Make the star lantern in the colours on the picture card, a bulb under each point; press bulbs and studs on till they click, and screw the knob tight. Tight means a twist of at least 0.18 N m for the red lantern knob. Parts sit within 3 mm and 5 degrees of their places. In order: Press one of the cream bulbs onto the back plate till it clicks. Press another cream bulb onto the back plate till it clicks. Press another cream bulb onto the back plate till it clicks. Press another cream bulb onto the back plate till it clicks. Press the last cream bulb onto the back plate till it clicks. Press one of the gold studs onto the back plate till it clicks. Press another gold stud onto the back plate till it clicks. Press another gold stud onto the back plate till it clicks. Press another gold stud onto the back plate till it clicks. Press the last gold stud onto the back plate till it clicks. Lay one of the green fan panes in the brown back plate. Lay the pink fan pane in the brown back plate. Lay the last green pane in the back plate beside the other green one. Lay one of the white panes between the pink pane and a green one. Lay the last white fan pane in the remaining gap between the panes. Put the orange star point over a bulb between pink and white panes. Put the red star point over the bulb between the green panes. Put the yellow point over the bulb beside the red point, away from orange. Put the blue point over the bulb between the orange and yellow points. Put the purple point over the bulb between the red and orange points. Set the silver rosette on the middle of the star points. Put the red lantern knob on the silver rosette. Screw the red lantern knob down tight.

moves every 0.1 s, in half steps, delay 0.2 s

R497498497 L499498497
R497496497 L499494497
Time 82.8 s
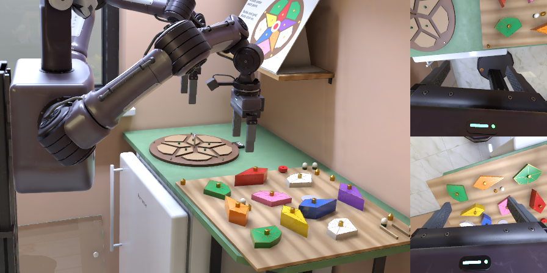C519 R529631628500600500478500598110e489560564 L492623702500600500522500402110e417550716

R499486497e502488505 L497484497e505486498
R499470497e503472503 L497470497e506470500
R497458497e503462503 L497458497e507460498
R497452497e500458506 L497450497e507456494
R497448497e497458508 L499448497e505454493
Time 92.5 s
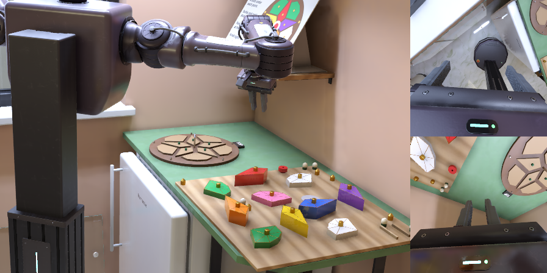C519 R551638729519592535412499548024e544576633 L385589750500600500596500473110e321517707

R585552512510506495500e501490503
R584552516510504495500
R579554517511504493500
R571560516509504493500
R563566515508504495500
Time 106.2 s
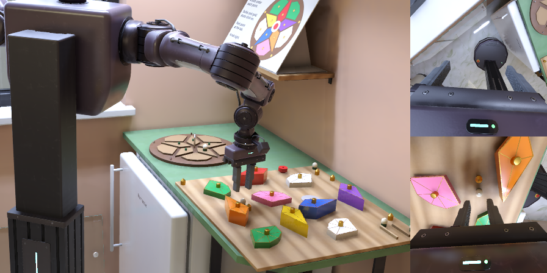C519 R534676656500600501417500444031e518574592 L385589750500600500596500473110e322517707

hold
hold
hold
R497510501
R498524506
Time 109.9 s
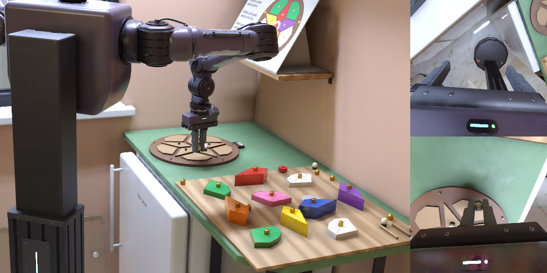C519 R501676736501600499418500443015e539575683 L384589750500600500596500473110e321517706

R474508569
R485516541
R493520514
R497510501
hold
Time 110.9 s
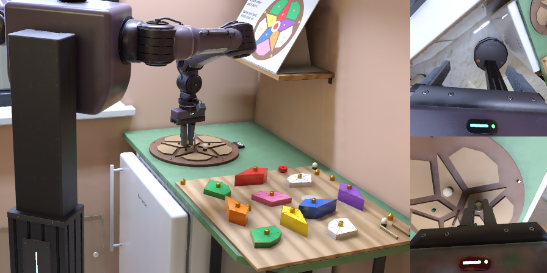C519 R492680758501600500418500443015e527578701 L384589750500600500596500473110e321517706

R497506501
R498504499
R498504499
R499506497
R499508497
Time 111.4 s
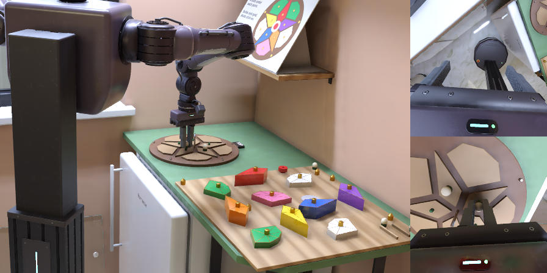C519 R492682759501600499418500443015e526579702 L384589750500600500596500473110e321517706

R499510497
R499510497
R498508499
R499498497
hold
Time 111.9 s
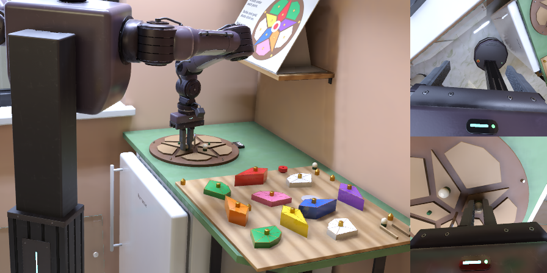C519 R492684759501600500418500443015e525580703 L384589750500600500596500473110e321517706

hold
hold
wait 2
R499498497500500500515
R499498497500500500513
hold
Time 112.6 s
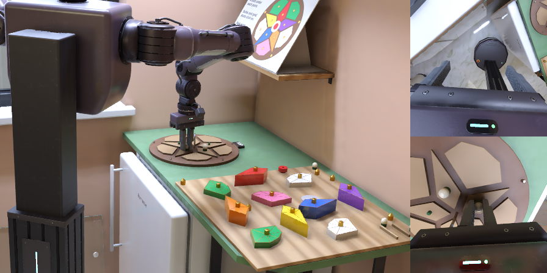C519 R492684759501600500418500443015e525580703 L384589750500600500596500473110e321517706

hold
hold
hold
R501494498
R503482497500498500500
R512470492500494500500
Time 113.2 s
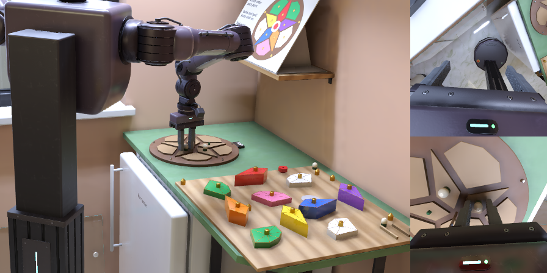C519 R492684759501600500418500443028e525580703 L384589750500600500596500473110e321517706

R531470480497482497500
R552474470493474495500
R558482464491470495500
R558490464494468493503
R548496473496472494500
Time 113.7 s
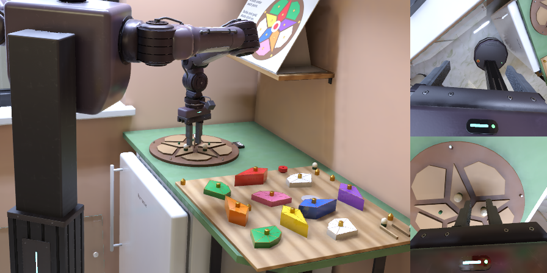C519 R500677754503600497428500431028e529576699 L384589750500600500596500473110e321517706

R540496479496478494500
R536496477496480494500e505486491
R539496474496478492500
R550496469496472492500
R562496465495468492500
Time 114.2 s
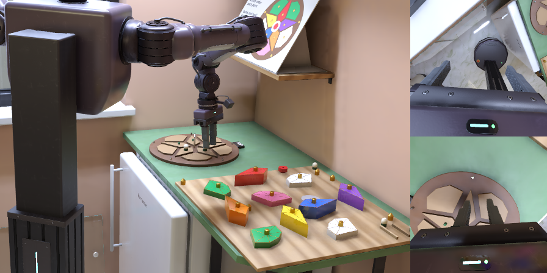C519 R513676747510599494447500415031e533572693 L384589750500600500596500473110e321517706

R568498467495466490500
R569498468497464490500
R567498469497466490500
R564500470498466489500
R562500470500464489500
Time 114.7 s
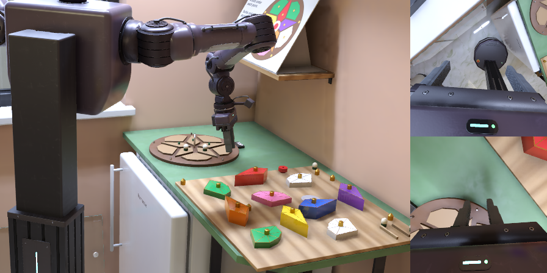C519 R531676739521598495477500403031e538570684 L384589750500600500596500473110e321517706

R561498474500466489500e518506451
R564494477500466489500e518518445
R567494480502464490500e517516438
R569494481502464488500e515516437
R571494481502466488500
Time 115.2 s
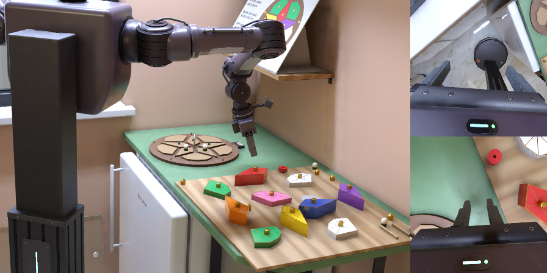C519 R549676732531595503510500401031e544571670 L384589750500600500596500473110e321517706

R571496486504466489500
R573496493504464489500
R571498499503464491500
R567498503505464491500
R567498510506466489500
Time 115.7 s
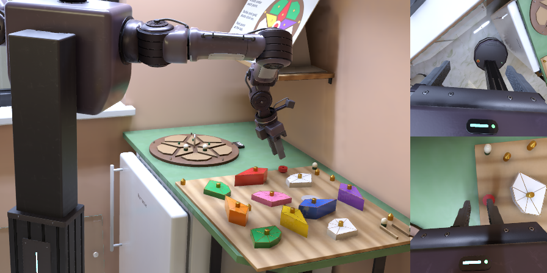C519 R570675729537591517543500410031e546574653 L385589750500600500596500473110e321517706

R565498514508466490500
R565498514507464492500
R565500514507464492500
R559500513507468492500
R550500510507474494500
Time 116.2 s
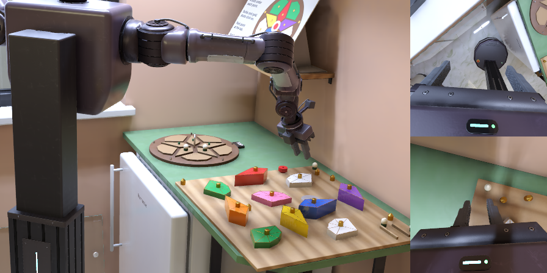C519 R590675733535587535570500429031e546575646 L385589750500600500596500473110e321517706

R530506507505484498500
R512510502503492499500e498512512
R502506501
hold
hold
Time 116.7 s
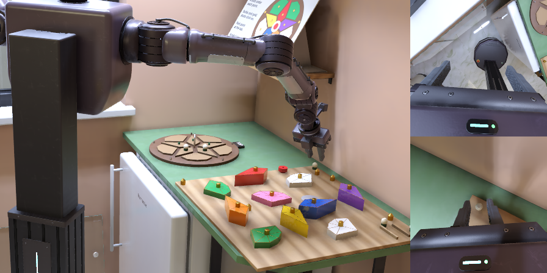C519 R599678735531584544582500442031e546577649 L385589750500600500596500473110e321517706

R497498497
R495508496
R492520497
R494520500
R496516499
R497512497
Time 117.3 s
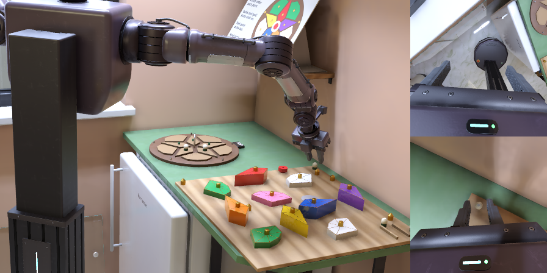C519 R599680735531584544582500442031e546578650 L385589750500600500596500473110e321517706

R497510497500500500469
R497508497
R499504497
R498500499
hold
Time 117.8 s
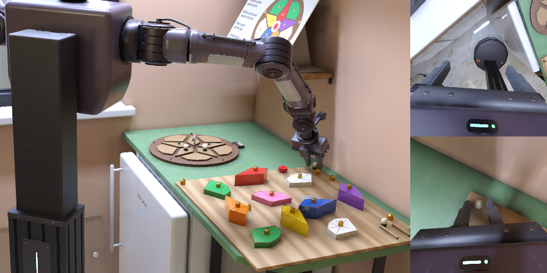C519 R599684734531584544582500442031e546579652 L385589750500600500596500473110e321517706

hold
hold
hold
hold
R496480499
R496460499
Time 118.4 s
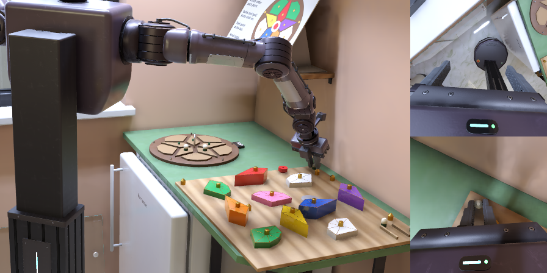C519 R599685734531584544582500442015e546580652 L385589750500600500596500473110e321517706

R490444498
R479438499
R452446502
R426460504
R421478505
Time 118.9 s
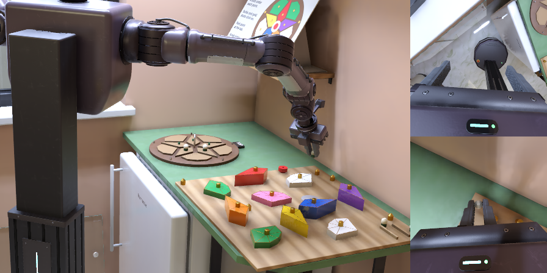C519 R596673734531584544582500442015e546577645 L385589750500600500596500473110e321517706

R429492501
R438498500
R441496504
R424498508
R407500515
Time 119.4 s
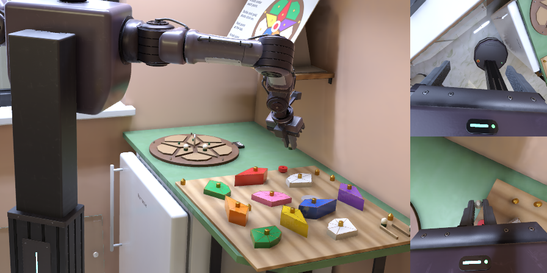C519 R576669735531584544582500442015e545576638 L385589750500600500596500473110e321517706

R402498523
R402496530
R401500536e507498562
R402504540e505494579
R406500542e500496585
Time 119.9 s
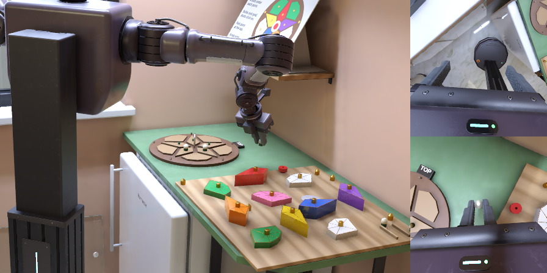C519 R551669742531584544582500442015e546576643 L384589750500600500596500473110e321517706

R406498540
R406496540
R403496539
R404498541
R406500546e460506607
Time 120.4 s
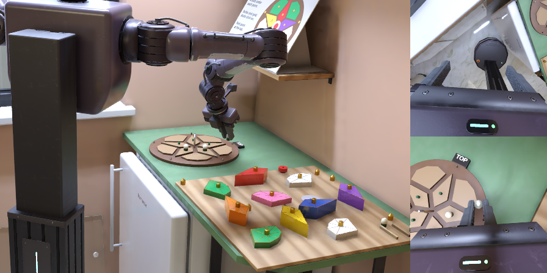C519 R525669753531584544582500442015e545576665 L385589750500600500596500473110e321516706

R405502548e450506607
R403502549e444514601
R404506547e434518593
R411510546e431522581
R434524535e446520559
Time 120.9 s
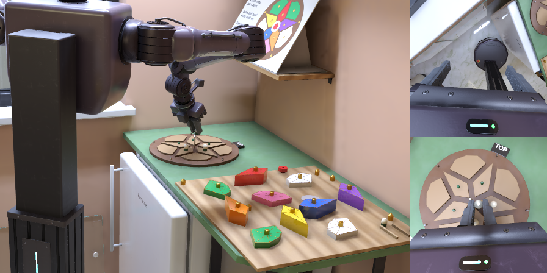C519 R498670767531584544582500442015e533579693 L384589750500600500596500473110e321517706

R462534522e462522535
R484532509
R499526497
R504514495
hold
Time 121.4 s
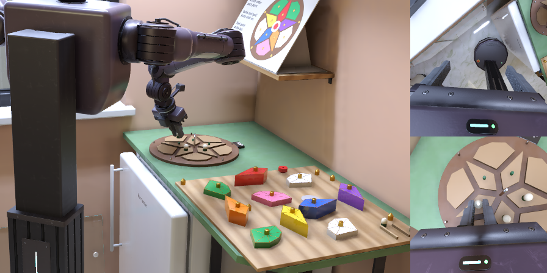C519 R485677774531584544582500442015e520584707 L384589750500600500596500473110e321517706

hold
R499498497
hold
R501502498
R500506500
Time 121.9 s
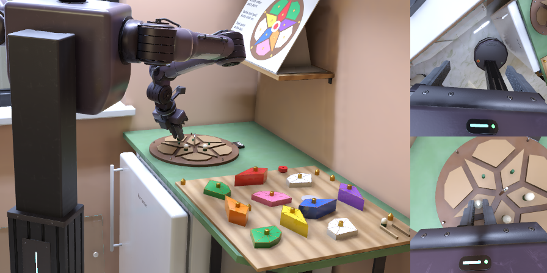C519 R485679774531584544582500442015e520585707 L384589750500600500596500473110e321517706

R500506500
R499504497
R499504497
R501506498
R503508499
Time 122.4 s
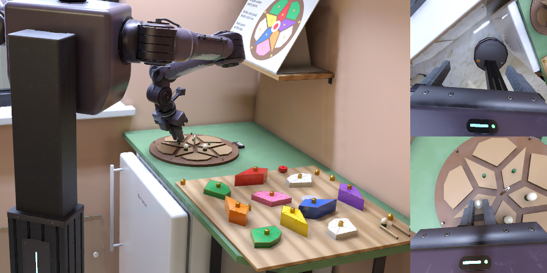C519 R485680774531584544582500442015e520586707 L384589750500600500596500473110e321517706

R501508498
R501508498
R501506498
R501498498
hold
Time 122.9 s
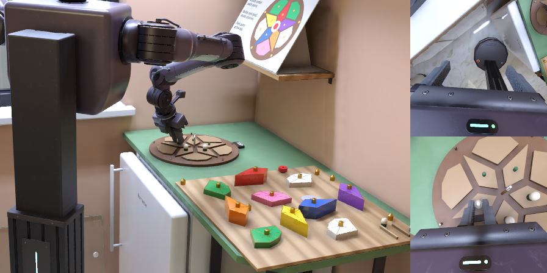C519 R486683774531584544582500442015e519587707 L384589750500600500596500473110e321517706

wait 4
R500496500502500501514
R500496500502500501513
hold
hold
hold
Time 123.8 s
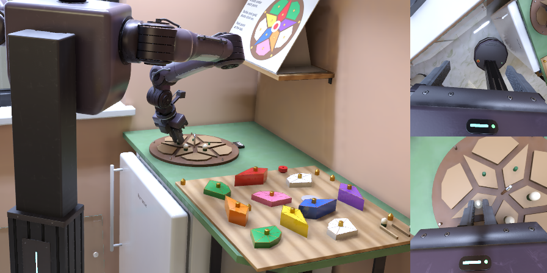C519 R486683775531584544582500442015e519587707 L384589750500600500596500473110e321517706

hold
R500500496
R500488496
R499468497
R507452494
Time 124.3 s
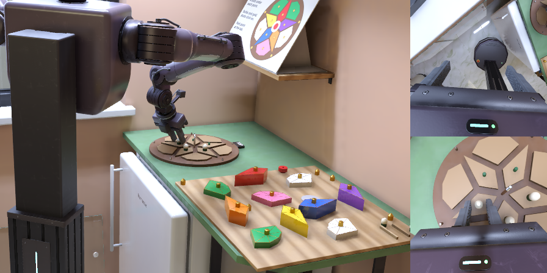C519 R485682775531584544582500442028e519587707 L384589750500600500596500473110e321517706

R517446483500502500500
R539454463497506501500
R560472441497508503496
R573488429497510503500
R576498422497510503500
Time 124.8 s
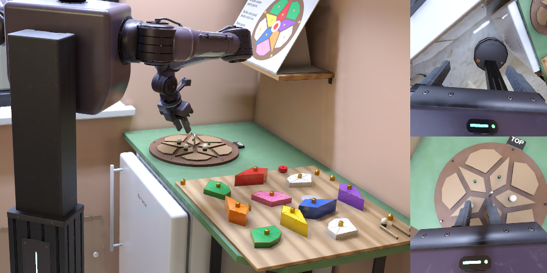C519 R492670769531585543580500440028e525582703 L384589750500600500596500473110e321517706

R577500420497510503506e550486416
R575500423497510503500
R575500423495510502500
R573500423495510502500
R573500423497510503500
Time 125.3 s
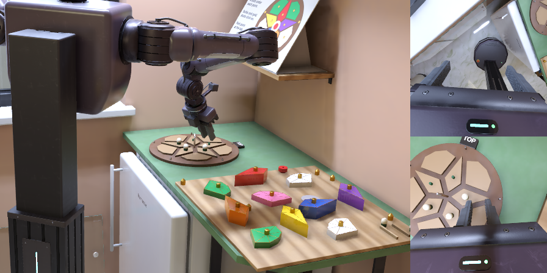C519 R513670748533587537574501433024e541578679 L384589750500600500596500473110e321517706

R573502425497510503500
R571502424497510503500
R573502425497510503500
R573502423496510505500
R572500422497510503500
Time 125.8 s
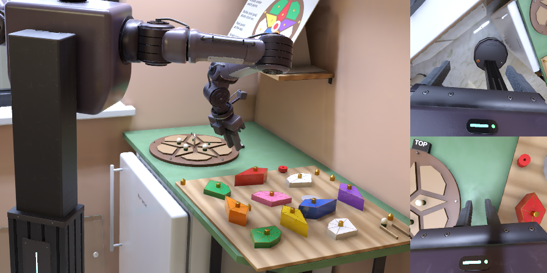C519 R534670727533589531567501426024e546577649 L385589750500600500596500473110e321517706

R572498422497510503500
R573496425497510503500e472500419
R572494426497510503500e471504428
R574496427499510504500e469500439
R575498425499510504500e475496448
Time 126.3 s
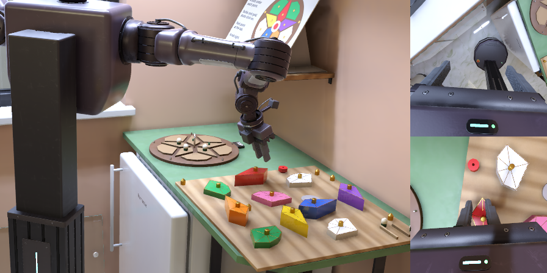C519 R555670706532591524559500420024e541575622 L385589750500600500596500473110e321517706

R575496425497510503500e477500459 Le500494504
R576496428497510503500e480500469
R575498430499510504500e484494479
R574502427496510505500e490502486
R573500429497510503500
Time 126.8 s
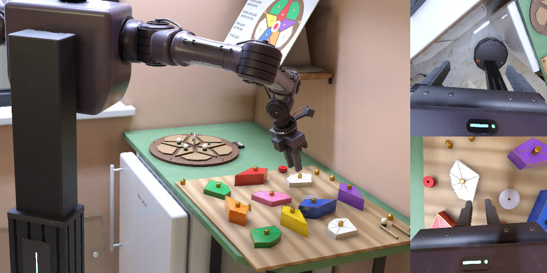C519 R577670686531593519551501414024e533575608 L385589750500600500596500473110e321516706

R573500425497512503500
R572496420499512504500
R573492423499510504500e505498504
R575490423497510503500e512502515
R574492427499510504500e515500523
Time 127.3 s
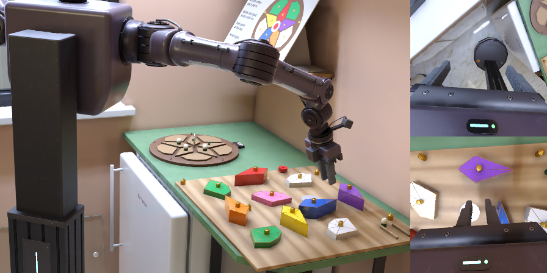C519 R598670665528595514542501409024e531574606 L385589750500600500596500473110e321517706

R570498426499510504500e519502528
R568502427497510503500
R565502428497510503500
R562512431499510504500
R557528438499508502500
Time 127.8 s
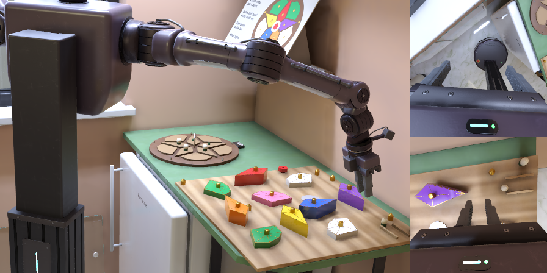C519 R619670645525596510533501406024e536575612 L385589750500600500596500473110e321517706

R541530458498506499500
R518526481498502499500
R502518494
R497506497
hold
